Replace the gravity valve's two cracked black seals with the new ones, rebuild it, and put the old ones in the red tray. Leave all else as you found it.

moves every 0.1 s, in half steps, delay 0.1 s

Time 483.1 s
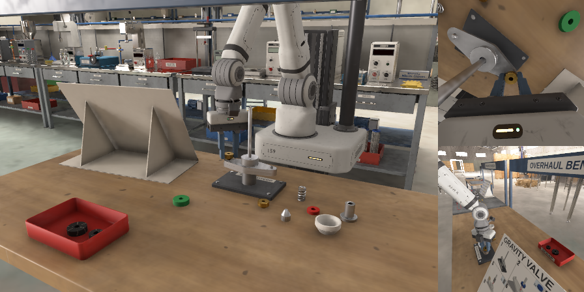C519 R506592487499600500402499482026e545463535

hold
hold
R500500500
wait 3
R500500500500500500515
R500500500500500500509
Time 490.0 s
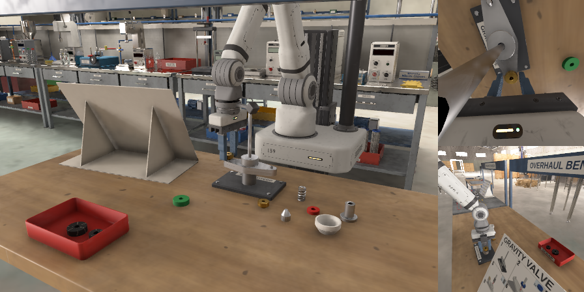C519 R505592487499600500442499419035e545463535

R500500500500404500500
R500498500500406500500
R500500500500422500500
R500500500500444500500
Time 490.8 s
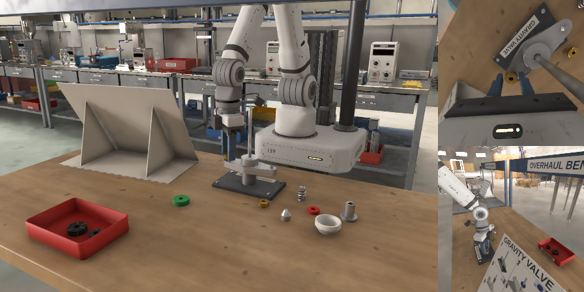C519 R505592486500600499533499406035e545463535

hold
hold
hold
hold
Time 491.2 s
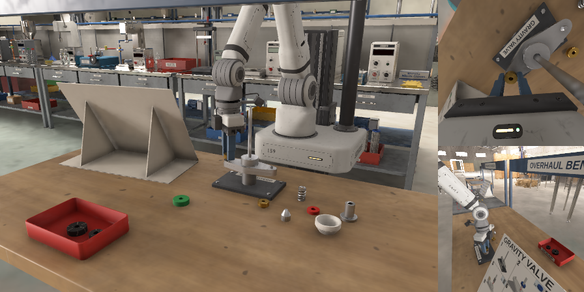C519 R505592486500600499533499406027e545463535

hold
R501500502500520500500
R501500502500542500500
R501500502500568500500
R501500502498586501500
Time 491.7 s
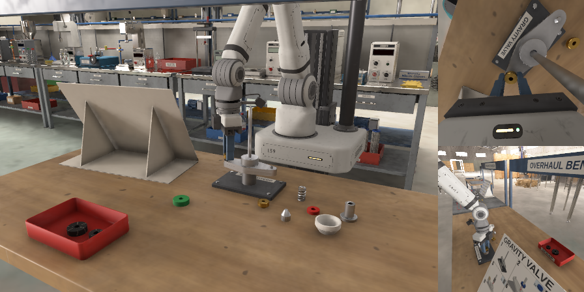C519 R505592486499600499514499401027e545463535

R501500502498594501500
R501500502500596500500
R501500502499596498500
R501500502500596500500
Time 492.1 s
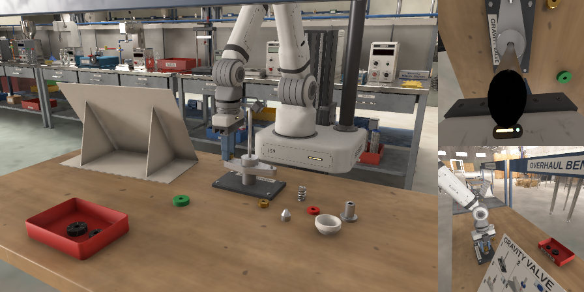C519 R505592487498600500448499414027e545463535

R500500500500596500500
R498500501500594500500
R498500501500578500500
R498500501500556500500
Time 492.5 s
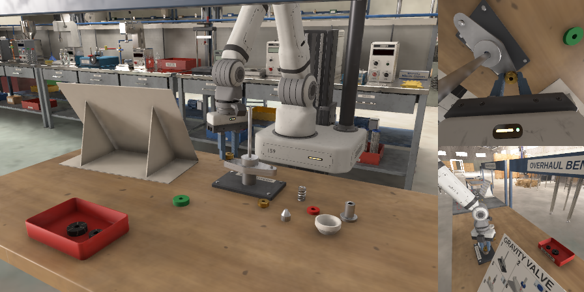C519 R506592487499600500406499466027e544463535

R498500501500530500500
hold
hold
R498498501500500500514
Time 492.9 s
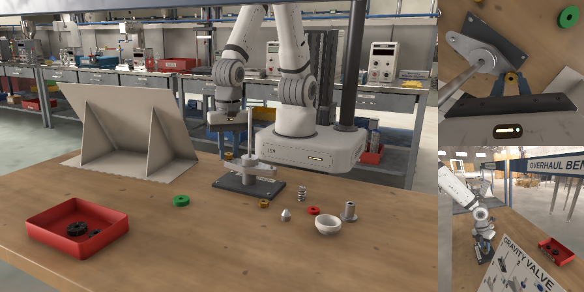C519 R506592487499600501401499484027e544463535

R498498501500500500508
hold
hold
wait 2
R500500500500480500500
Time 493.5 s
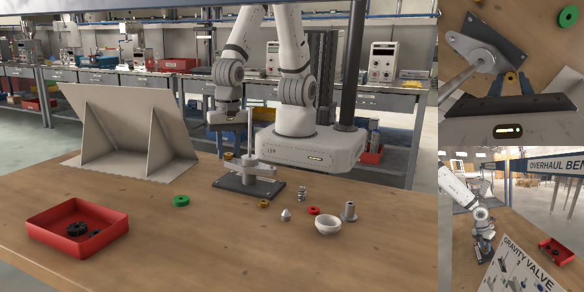C519 R506592487499600501401499484035e544463535

R502500499500458500500
R500500500500432500500
R500500500500414500500
R501500502500406500500
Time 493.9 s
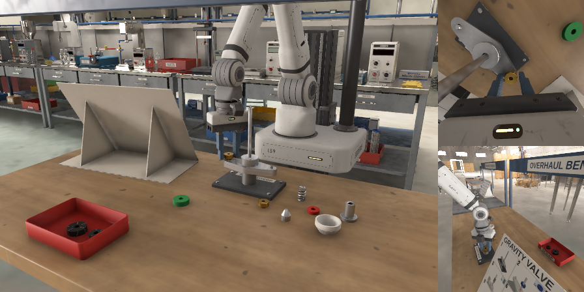C519 R506592487499600500409499458035e544463535

R501500502500404500500
R500500500500404500500
R500500500500404500500
R500500500500404500500
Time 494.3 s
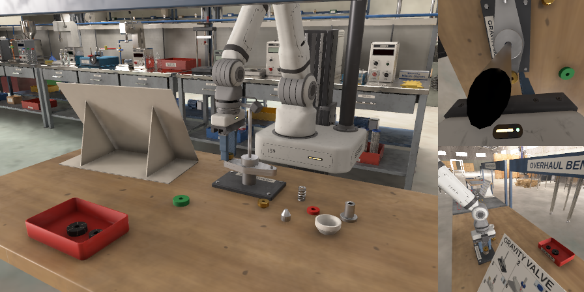C519 R505592487499600499457499410035e545463535

R500500500500406500500
R500498500500424500500
R500500500500444500500
R500500500500470500500
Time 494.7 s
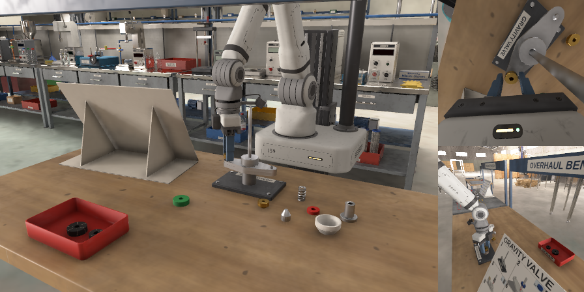C519 R505592487499600499520499402035e545463535

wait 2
R500500500500500500500
hold
R500498500500500500465
hold
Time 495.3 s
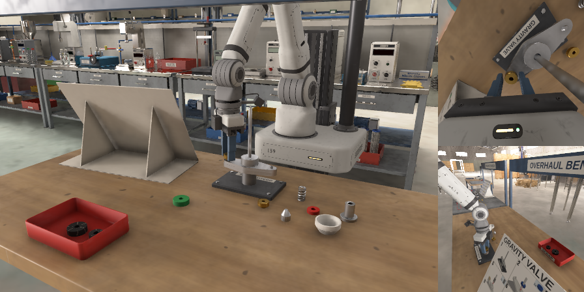C519 R505593486500600499533499406035e545463535

hold
hold
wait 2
R499500503500520500500
R499500503500542500500
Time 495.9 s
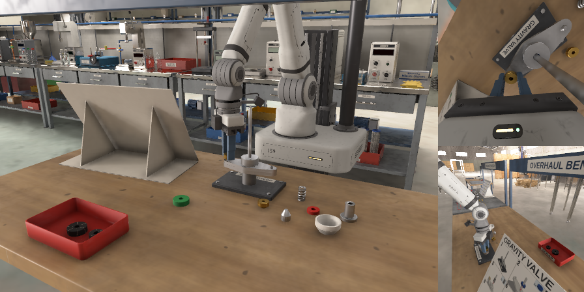C519 R505592486500600499533499406026e545463535

R499500503500566500500
R499500503500586500500
R501500502500596500500
R501500502500598500500
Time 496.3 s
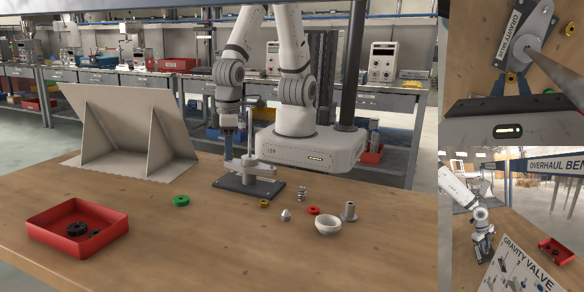C519 R505592487499600499490499400026e545463535

R501500502500598500500
R501500502500596500500
R501500502498596501500
R501500502498594501500
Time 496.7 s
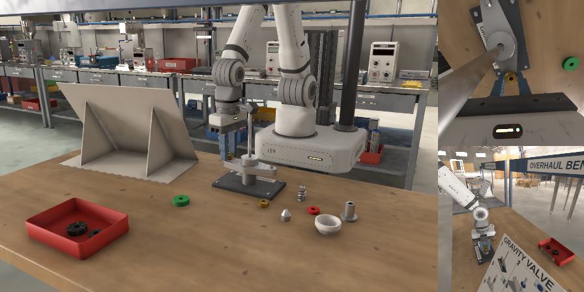C519 R506592487499600500428499430026e545463535

R500500500500578500500
R500500500500556500500
R500500500500530500500
hold
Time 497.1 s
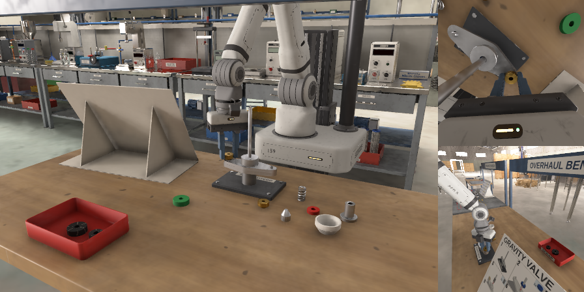C519 R506592487498600500402499479026e545463535

hold
R500500500500500500515
R500500500500500500509
hold
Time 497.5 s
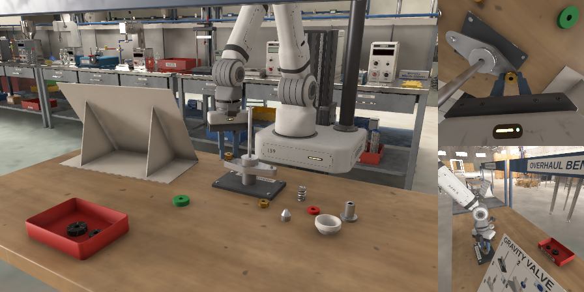C519 R506592487498600500401499484028e545463535

hold
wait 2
R500500500500480500500
R500500500500458500500
R501500502500434500500
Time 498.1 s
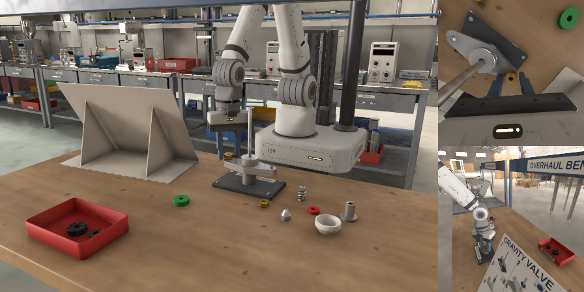C519 R506592487498600500402499479035e545463535

R501500502500416500500
R500500500500406500500
R499500498500404500500
R500500500500404500500
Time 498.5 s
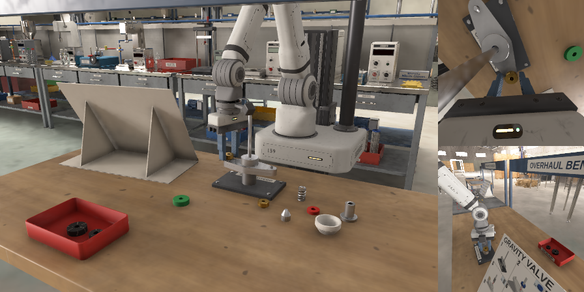C519 R506593487499600499429499430035e545463535

R500498500500404500500
R500498500500402500500
R500500500500406500500
R498500501500424500500
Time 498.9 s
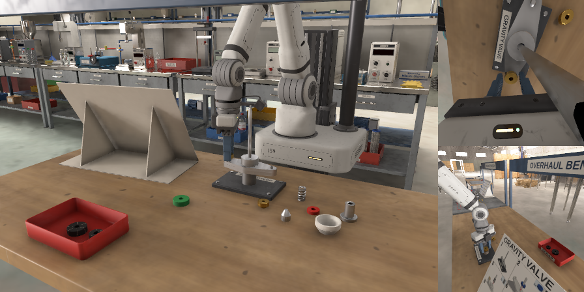C519 R505592487499600499491499400035e545463535

R499500503500444500500
R500500500500470500500
R500500500500490500500
hold
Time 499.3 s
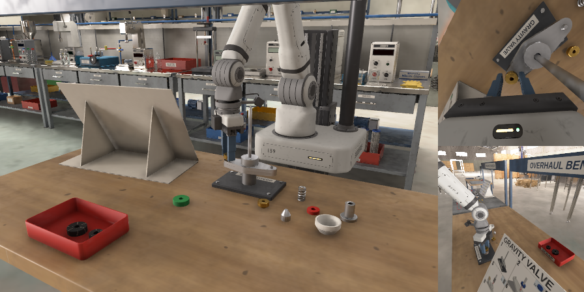C519 R505593487500600499531499405035e544463535

hold
R500500500500500500465
hold
hold
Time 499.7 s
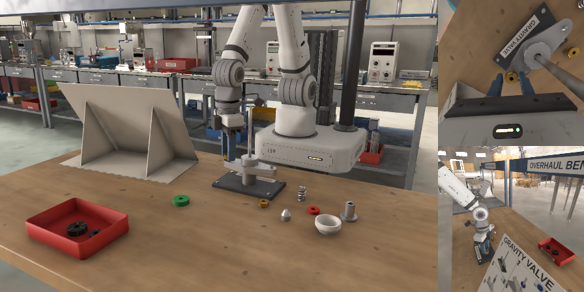C519 R505593486500600499533499406035e544463535

hold
hold
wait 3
R501498502500520500500
R501498502500542500500
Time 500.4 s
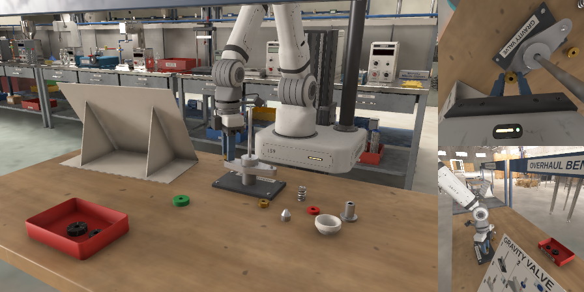C519 R505593486500600499533499406027e544463535

R501498502500566500500
R501498502500586500500
R501498502500596500500
R501498502500596500500
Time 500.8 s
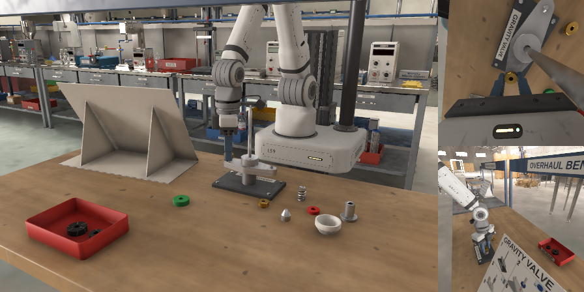C519 R505593487499600499489499401027e544463535

R501498502500596500500
R501498502500596500500
R501498502500596500500
R501498502500594500500
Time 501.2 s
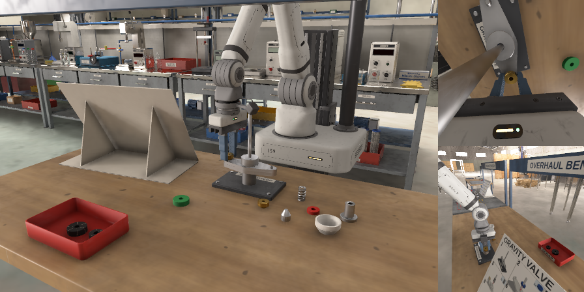C519 R506593487499600500428499431027e544463535

R501498502500578500500
R501498502500556500500
R500498500500530500500
hold
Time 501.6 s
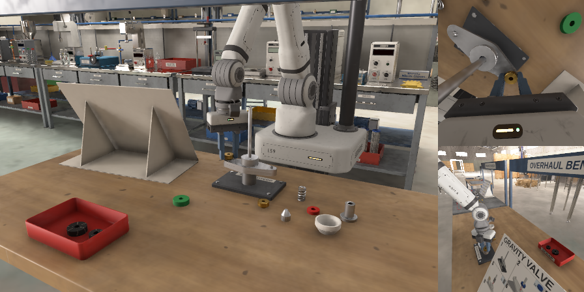C519 R506593487499600500402499479027e544463535

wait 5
R500496500
hold
hold
R500496500500500500515
R500496500500500500508
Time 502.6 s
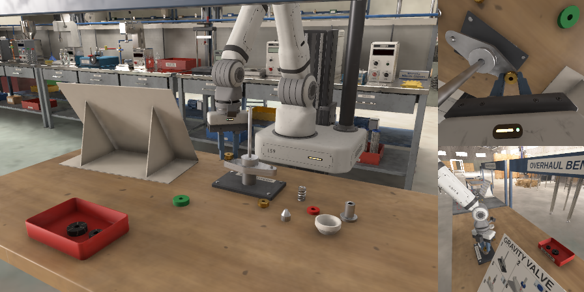C519 R506593487499600500401499484027e544463535

hold
hold
hold
hold
hold
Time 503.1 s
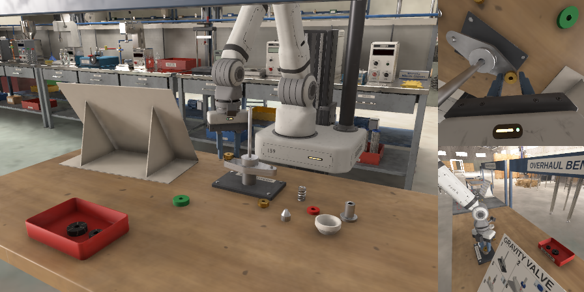C519 R506592487499600500401499484035e545463535

hold
hold
hold
R501502502
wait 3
R500500500500480500500
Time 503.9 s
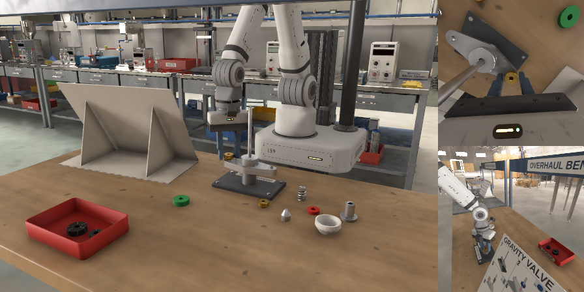C519 R506593488499600500401499484035e544463535

R500500500500458500500
R500500500500434500500
R500500500500416500500
R500500500500406500500
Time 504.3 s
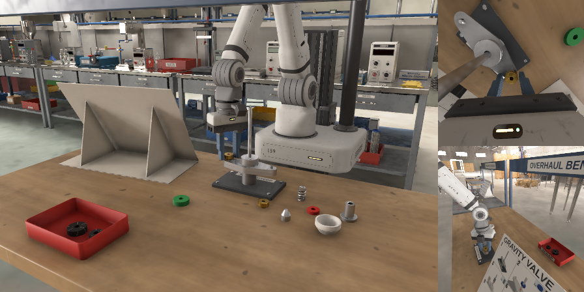C519 R506593488499600500413499451035e544463535

R500498500500404500500
R500498500500404500500
R500500500500404500500
R500500500500404500500
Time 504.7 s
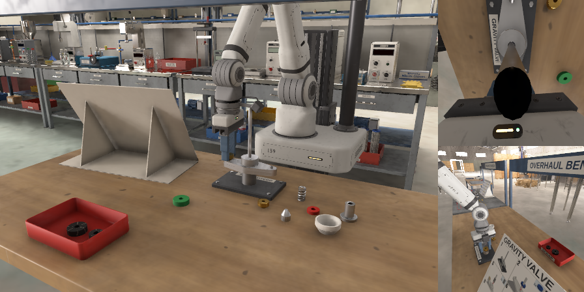C519 R505593487499600499465499406035e544463535

R500500500500406500500
R500500500500422500500
R500500500500444500500
R500500500500470500500
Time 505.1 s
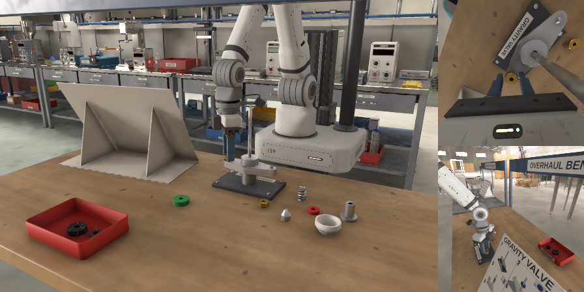C519 R505593487500600499525499403035e544463535

hold
hold
R500500500500500500465
hold
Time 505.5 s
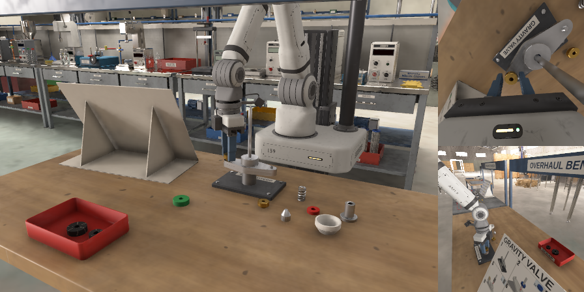C519 R505593486500600499533499406035e544463535

hold
hold
hold
hold
R499498503500520500500
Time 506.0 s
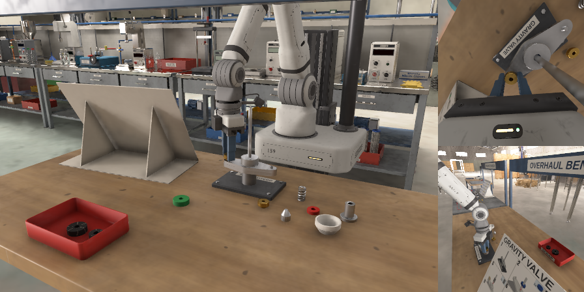C519 R505593486500600499533499406027e544463535

R499498503500542500500
R499498503500568500500
R498498501498586501500
R499498503498596501500
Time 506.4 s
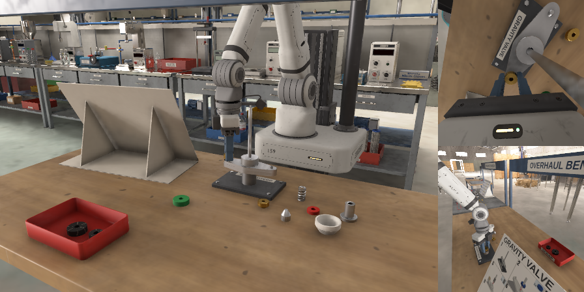C519 R505593487500600499507499400027e544463535

R499498503500598500500
R499498503500598500500
R499498503500598500500
R499498503500598500500
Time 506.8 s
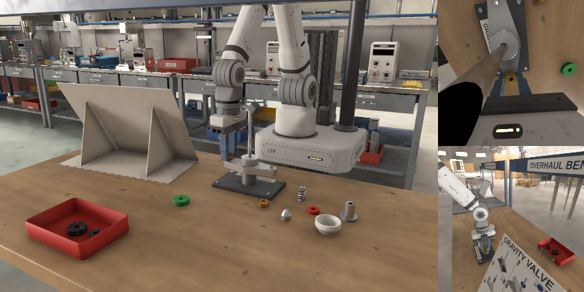C519 R506593487499600500435499424027e544463535

R499498503500594500500
R499498503500578500500
R499498503500558500500
R499498503500532500500
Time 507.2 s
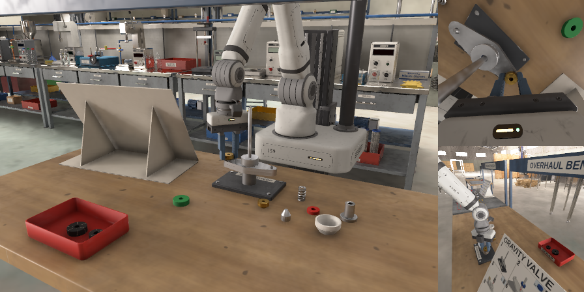C519 R506593487499600500403499475027e544463535

hold
hold
R500500500
hold
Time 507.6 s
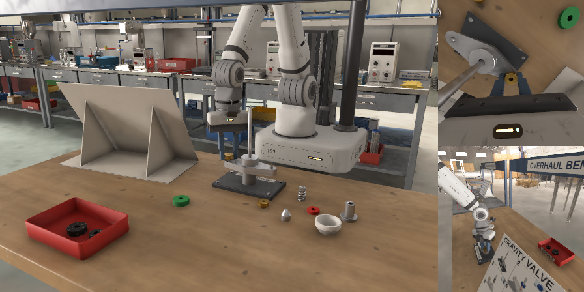C519 R506593487499600500401499483027e544463535

hold
hold
R500500500500500500514
R500500500500500500508
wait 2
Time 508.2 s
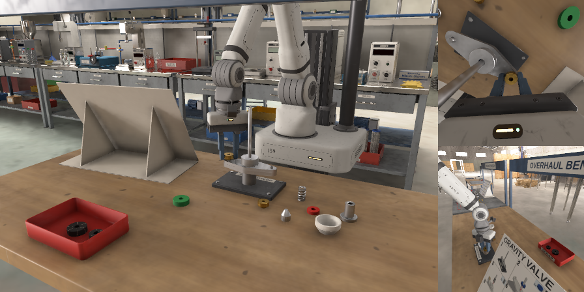C519 R506593487499600500401499484032e544463534

hold
hold
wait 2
R499498503500482500500
R499498503500458500500
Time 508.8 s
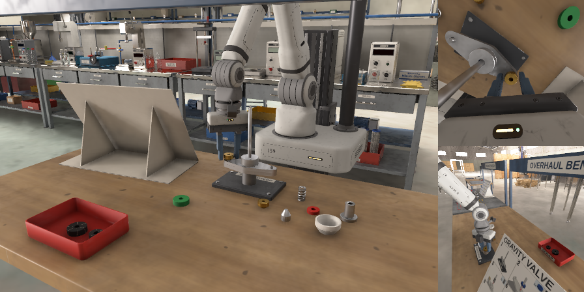C519 R506593487499600500401499484035e544463534

R501500502500434500500
R500500500500416500500
R500500500500406500500
R500500500500404500500
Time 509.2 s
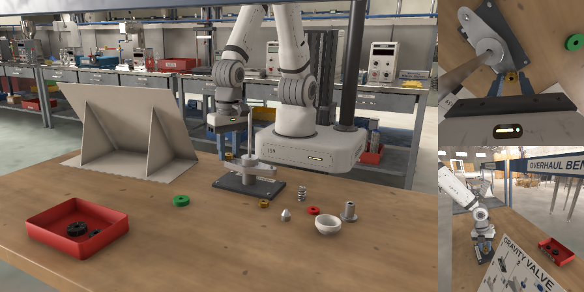C519 R506593487499600500418499443035e544463535

R500500500500404500500
R502500499500404500500
R500500500500404500500
R500500500500406500500
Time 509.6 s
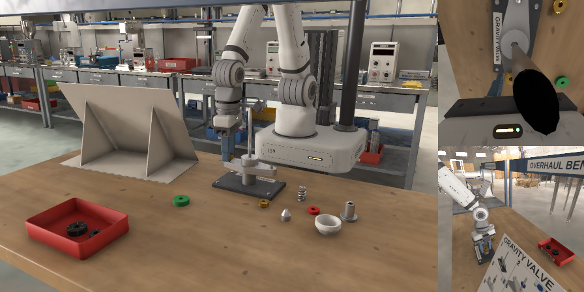C519 R505593487499600499473499404035e544463535

R500500500500422500500
R500500500500444500500
R500498500500470500500
hold
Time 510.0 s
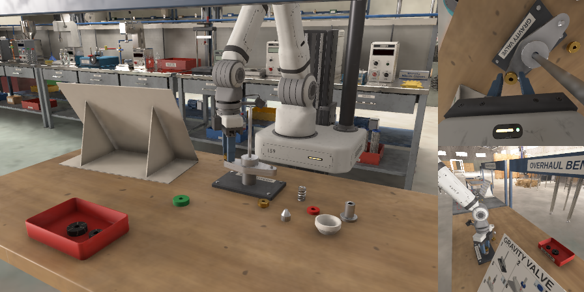C519 R505593486500600499529499404035e544463534

hold
hold
R500500500500500500493
hold
hold
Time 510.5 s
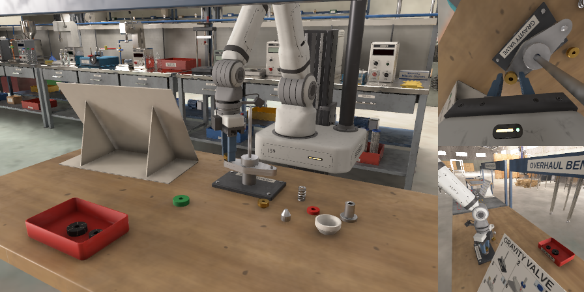C519 R505593486500600499533499406035e544463535

R500500500500500500493
hold
R500500500500500500493
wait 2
R500500500500508500500
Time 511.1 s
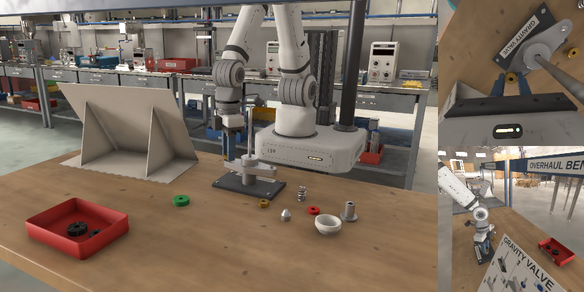C519 R505593486500600499533499406027e544463535

R500500500500518500500
R500500500498528501500
R500500500498536501500
R500500500500540500500
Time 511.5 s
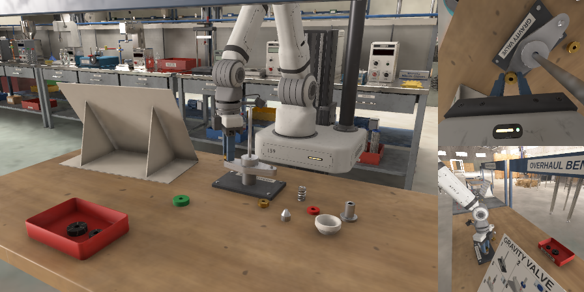C519 R505593486499600499522499402027e544463535

R500500500499540498500
R500500500499540498500
R500500500500540500500
R500500500500540500500
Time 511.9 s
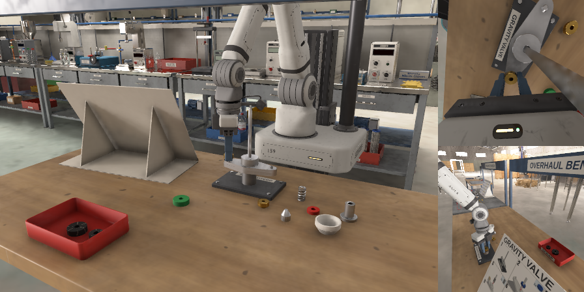C519 R505593487499600499493499400027e544463535

R500500500500540500500
R500500500500540500500
R500500500500540500500
R500500500500538500500
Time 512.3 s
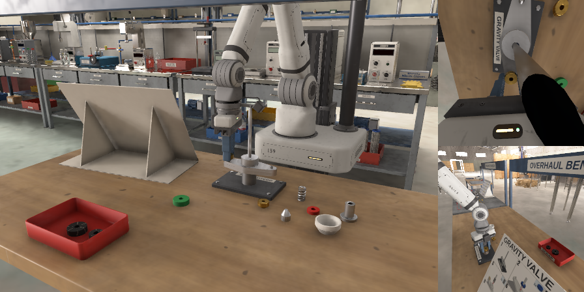C519 R505593487499600499465499406027e544463535

R501500502500538500500
R501500502500540500500
R501500502500540500500
R501500502500540500500
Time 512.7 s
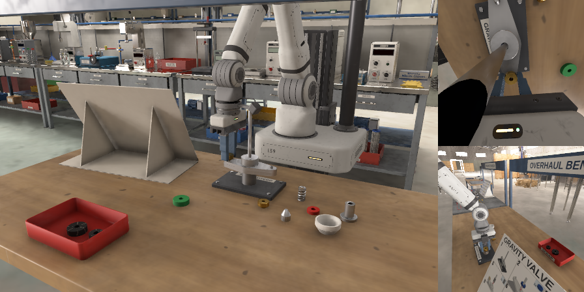C519 R506593487499600499440499420027e544463535

R501500502500540500500
R501500502500540500500
R501500502500540500500
R501500502500540500500
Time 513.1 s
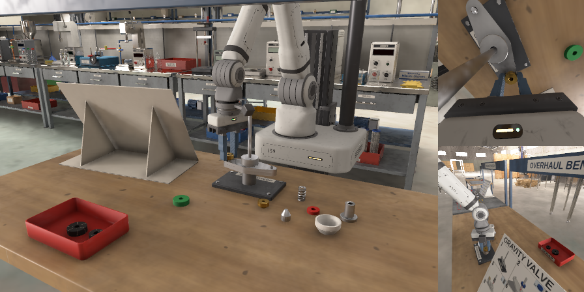C519 R506593487498600500419499441027e544463535

R500500500500540500500
R500500500500538500500
R500500500500538500500
R500500500500532500500
